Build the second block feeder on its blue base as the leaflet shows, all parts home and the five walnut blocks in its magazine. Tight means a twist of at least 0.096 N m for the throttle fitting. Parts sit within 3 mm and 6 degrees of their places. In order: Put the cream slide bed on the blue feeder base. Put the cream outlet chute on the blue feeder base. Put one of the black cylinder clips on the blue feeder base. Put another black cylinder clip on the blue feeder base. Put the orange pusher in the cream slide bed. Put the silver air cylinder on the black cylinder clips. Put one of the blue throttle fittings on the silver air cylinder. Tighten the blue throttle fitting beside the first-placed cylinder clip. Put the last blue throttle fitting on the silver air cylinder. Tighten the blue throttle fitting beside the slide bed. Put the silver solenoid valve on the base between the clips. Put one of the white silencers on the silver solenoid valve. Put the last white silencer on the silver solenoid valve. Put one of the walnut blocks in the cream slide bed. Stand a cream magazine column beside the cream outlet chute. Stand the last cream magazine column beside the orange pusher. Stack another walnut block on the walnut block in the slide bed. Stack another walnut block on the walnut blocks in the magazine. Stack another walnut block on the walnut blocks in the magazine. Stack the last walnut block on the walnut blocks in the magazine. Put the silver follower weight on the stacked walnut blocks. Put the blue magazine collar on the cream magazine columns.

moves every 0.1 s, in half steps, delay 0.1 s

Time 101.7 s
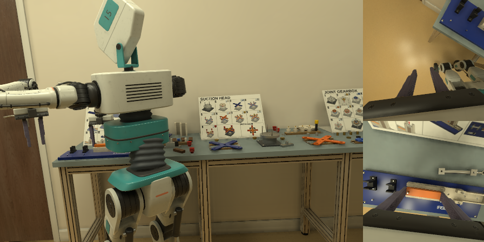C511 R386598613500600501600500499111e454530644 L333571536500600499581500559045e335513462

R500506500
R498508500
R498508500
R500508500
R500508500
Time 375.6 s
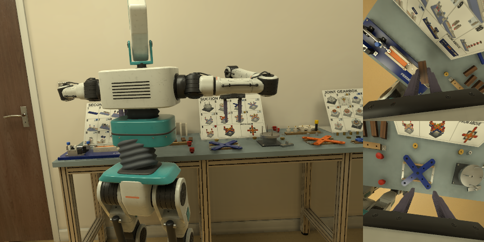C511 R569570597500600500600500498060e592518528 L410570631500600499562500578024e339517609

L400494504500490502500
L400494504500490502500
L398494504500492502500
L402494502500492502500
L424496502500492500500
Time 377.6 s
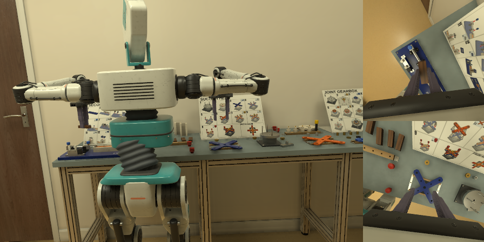C511 R552570621500600500598500520060e590519560 L355569612500600500533500594024e316514549

B500500572
R500500500 B500500569
B500500563
B500500555
B500500545
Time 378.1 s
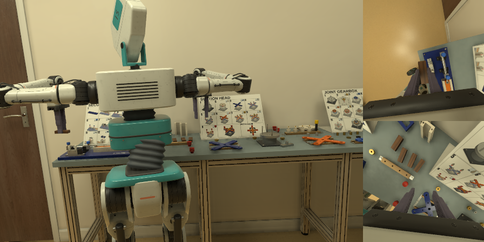C511 R526570643500600499590500544060e578519593 L337569584500600500508500600024e316514513

B500500532
R502500500 L502500502 B500500518
hold
R502500498
R502500498
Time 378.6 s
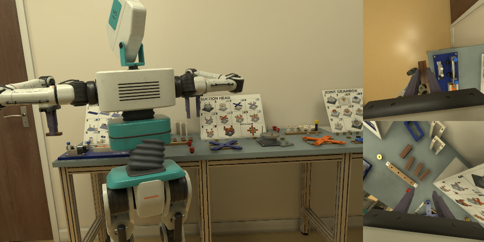C511 R519570648500600500587500550060e574519601 L335569577500600500502500600024e317514505

hold
hold
R492502516500506500510
R485506536500514500500
R477510554500520500500
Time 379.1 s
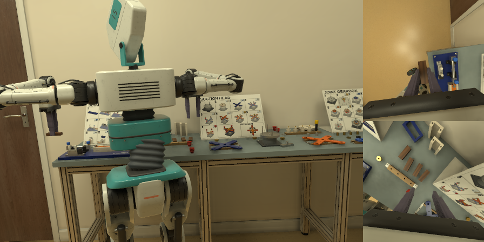C511 R517570651500600500589500545060e572520604 L335569577500600500502500600024e317514505

R473510565500524500500
R471512571500528500500
R469512573502528500500
R469512571502526500500
R469512571502526500500
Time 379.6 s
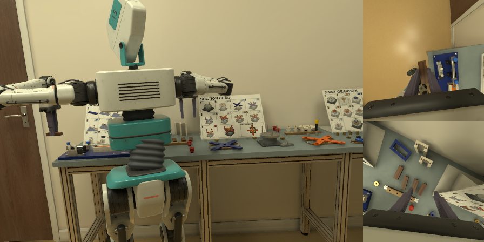C511 R509573670500600499598501522070e559524618 L335569577500600500502500600024e317514505

R471512573502528500500
R471512573502526500500
R475522571502522500500
R481530562502518498500
R491532542502512498500
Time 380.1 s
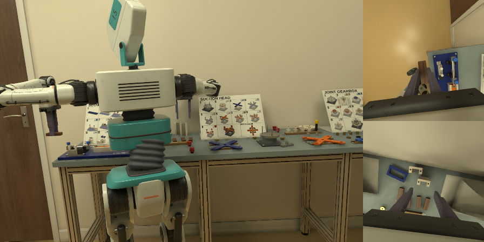C511 R502579689500600498600500499070e543525629 L335569577500600500502500600024e317514505

R496528524504504500500
R502518510
R502508504
hold
hold
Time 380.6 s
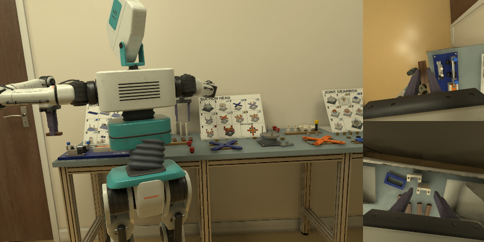C511 R502583692500600500600500498070e541527630 L335569577500600500502500600024e317514505

hold
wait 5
R500508500
R500516498
R500524498
R500530500
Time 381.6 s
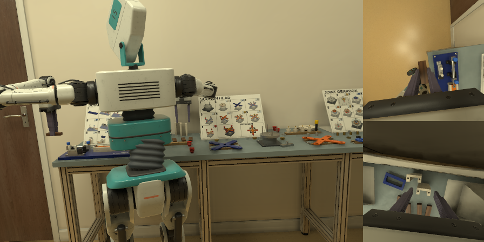C511 R502586692500600500600500498070e542528630 L335569577500600500502500600024e317514505

R500532500
R498530500
R500524498
R500514500
R502506500
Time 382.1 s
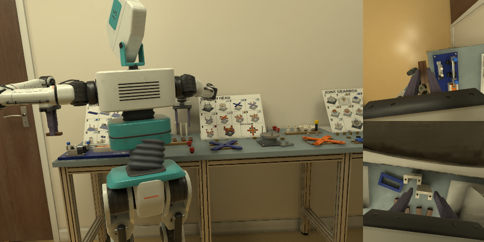C511 R502593692500600500600500498070e542531629 L335569577500600500502500600024e317514505

R502504500
hold
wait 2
R498500500500500500460
R498500500500500500460
R500500500500500500460
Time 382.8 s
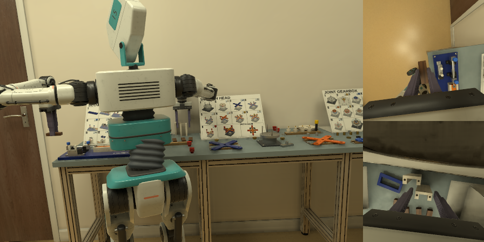C511 R502594692500600500600500498070e542531629 L335569577500600500502500600024e317514505

hold
R502500500500500500460
R500500500500500500490
R500500500500500500490
R500500500500500500490
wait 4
R500478500
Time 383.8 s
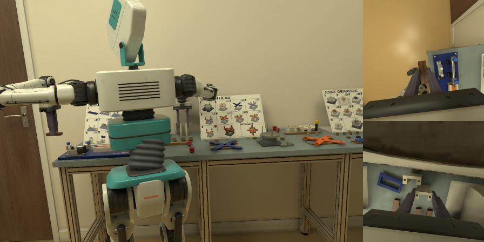C511 R502593692500600500600500498049e542531629 L335569577500600500502500600024e317514505

R498454496
R484438480500508500500
R467434463498514500500
R457438453498520500500
R451450447498524500500
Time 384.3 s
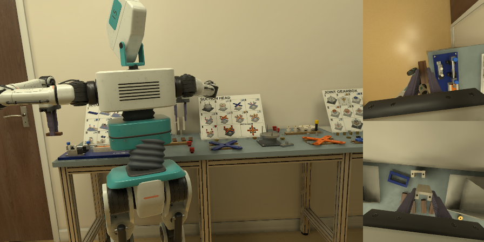C511 R496578685500600500599500488049e543526629 L335569577500600499502501600024e317514505

R445470445500528502500e500482502
R443488447500530502500
R445498447498532502500
R445502447498532500500e488494508
R443500447498532500500e486482510
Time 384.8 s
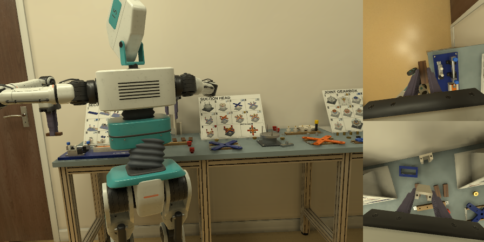C511 R480574670500600501592500460049e541524630 L335569577500600500502500600024e317514505

R445498449498532502500
R445498449498532502500
R445500449500532500500
R443500449500532500500e470486513
R443500449500532502500
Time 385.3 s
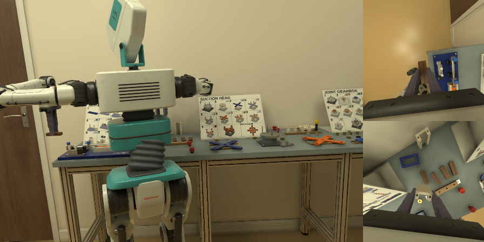C511 R465574656500600501575500434049e535522634 L335569577500600499502501600024e317514505

R445498449500532502500
R447498449498532500500
R447496451498532500500e456494513
R445498451500532500500e458482511 Le500500500
R445498449500532502500e456474509
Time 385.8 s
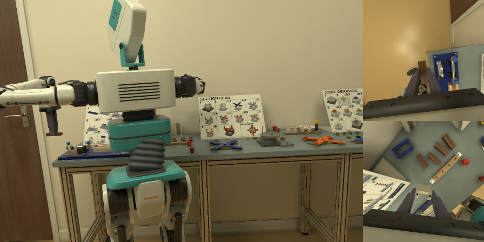C511 R449574642500600500551500414049e523520637 L335569577500600499502501600024e317514505

R445498449500532502500 Le500496500
R445502447500532500500e446496507
R445500447498532500500
R443496449500532502500
R445500447500532502500
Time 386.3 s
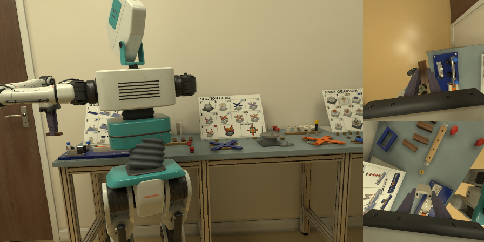C511 R434573628500600501523501403049e508517639 L335569577500600499502501600024e317513505

R441502447500532500500
R439506447500528500500
R447510453500520502500
R461512463500512502500
R476508476498508500500
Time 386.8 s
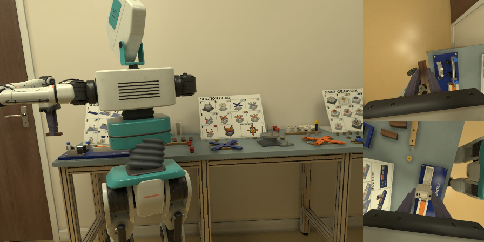C511 R419576615500600501500501400049e491518637 L335569577500600499502501600024e317513505

R486504486
R494502494
R498500498500500502500
R500500500
hold
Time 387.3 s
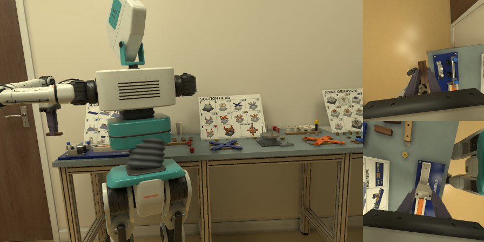C511 R417576613499600500499500400049e489518636 L335569577500600500502500600024e317513505

hold
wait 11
R500502500502500498500
R500506500502500494500
R500508500
R502508498
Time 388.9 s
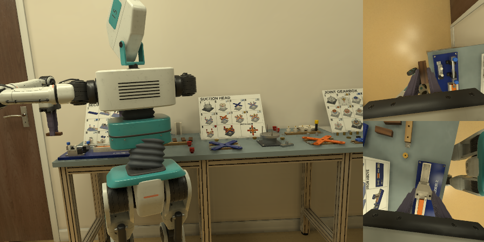C511 R417577613502600501499501400049e487518636 L334569577500600500502500600024e317513505

R502508500
R500508500
R500510500
R500510502
R500508502
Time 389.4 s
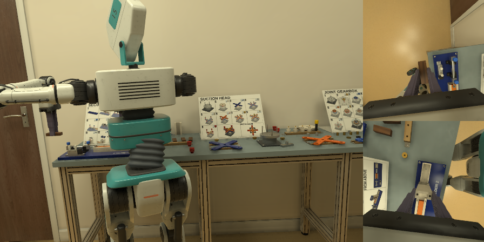C511 R417580613502600501499501400049e487520636 L335569577500600500502500600024e317513505

R500508502
R500508500
R500508500
R500508500
R500508500
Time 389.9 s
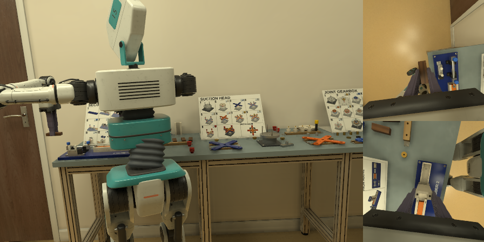C511 R417582613502600501499501400049e488520636 L335569577500600500502500600024e317513505

R500512500
hold
R500500500
hold
hold
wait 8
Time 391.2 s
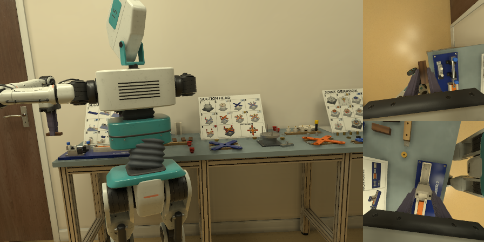C511 R417582613502600501499501400049e487520636 L335569577500600500502500600024e317513505

hold
R500504500
R500506500
R500508500
R500510500
R500512500
R500514500
R500516500
R500518502
R500520502
R500522500
R498500502500500500500
R500500502
hold
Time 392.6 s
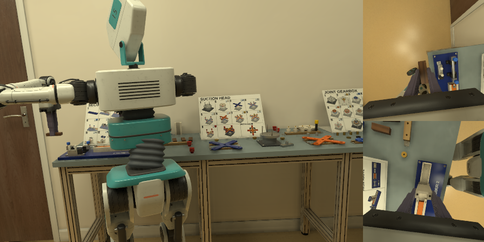C511 R417581613502600500499500400049e488521636 L334569577500600499502501600024e317513505

hold
hold
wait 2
R500500500502502500500
hold
hold
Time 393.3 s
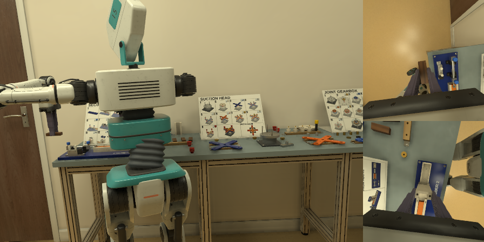C511 R417582613502600501498501400049e488520636 L335569577500600500502500600024e317513505

hold
hold
hold
hold
R500498500
hold
hold
R500498500
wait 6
R500498502
hold
R500496500
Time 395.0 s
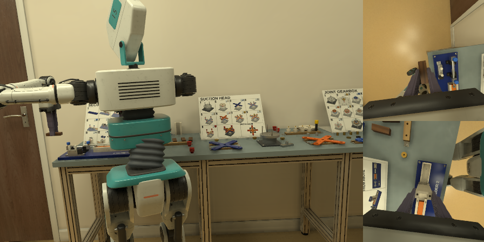C511 R417581613502600501498501400049e488520636 L335569577500600500502500600024e317513505

R500496500
R500496500
hold
hold
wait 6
R500504500
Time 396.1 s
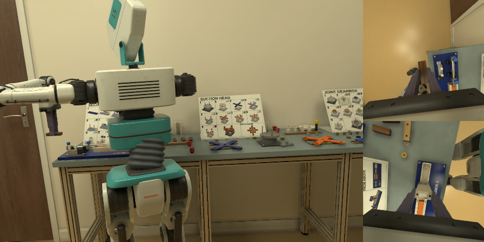C511 R417580613502600501498501400049e488520636 L335569577500600500502500600024e317513505

R500506500
R500506500
R500506500
R500508500
R500508500
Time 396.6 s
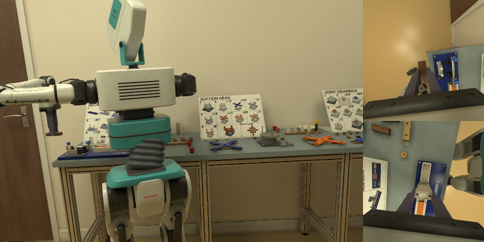C511 R417582613502600501498501400049e488520636 L335569577500600500502500600024e317513505

R502510500
R502512500
hold
R500514500
R500516500
R500518500
